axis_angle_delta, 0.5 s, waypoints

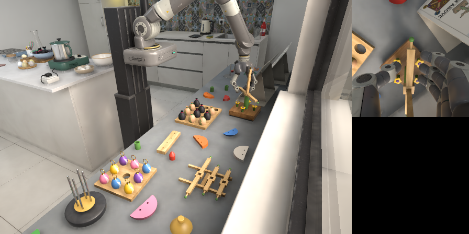R 550 262 940, 7 1 -100, 77 64 6, 38, tips 0 -32 176, 30 29 178, 0 29 178, -30 29 178. Base. Camera 839 -1044 1451, -45 76 -48, 87 49 -3

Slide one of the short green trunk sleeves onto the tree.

position: -0.2 0.2 1.0; gripper: 4.2; thumb: 0.0 -0.2 0.0; index: 0.0 0.2 0.0; middle: 0.0 0.2 0.0; ring: 0.0 0.2 0.0
base: 0.0 0.0 0.0
